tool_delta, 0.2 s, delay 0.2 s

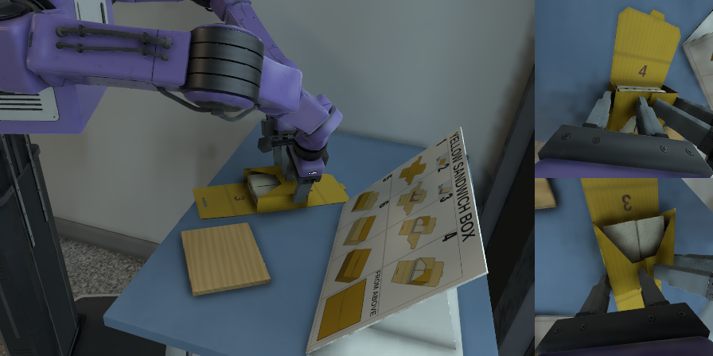R 92 544 840, -9 94 32, -26 -34 90, 50. L 68 547 929, 10 94 -32, 26 -33 -91, 44. Base. Camera 592, 3 53 85, 100 -5 0

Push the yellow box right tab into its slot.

R500501500500500500499 L500500500500500500499 B500500500
